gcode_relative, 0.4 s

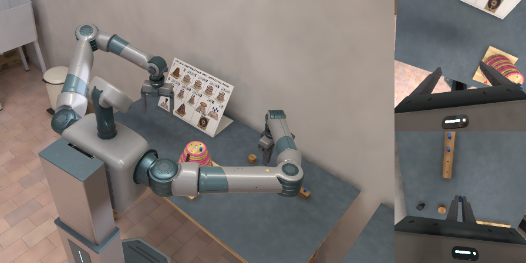R 595 -427 145, 1 -1 -100, -99 14 -1, 11. L 484 113 248, 0 0 -100, 36 -93 0, 120. Base. Camera -625 -791 1410, 64 39 -67, 55 -83 4

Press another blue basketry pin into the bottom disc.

T1 G91 G1 X-36.2 Y102.2 Z36.6 A0.0 B0.0 C0.0 S0.3
T2 G91 G1 X0.3 Y0.0 Z-0.1
